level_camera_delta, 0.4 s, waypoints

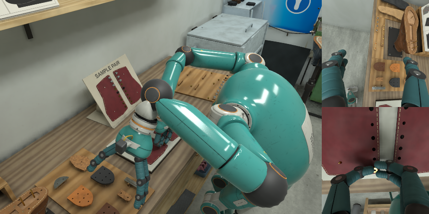R 10 759 776, 1 100 0, 56 0 83, 1, tips 0 -11 130, 12 6 130, -12 8 131. L -108 482 359, -42 82 -39, -84 -19 51, 126, tips 0 75 145, 12 -74 147, -12 -74 147. Base. Camera 1611, 0 58 81, 100 0 0

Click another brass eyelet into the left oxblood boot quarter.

R501501499500500500499t500503498i500499499m500497498 L500500500 B500500500
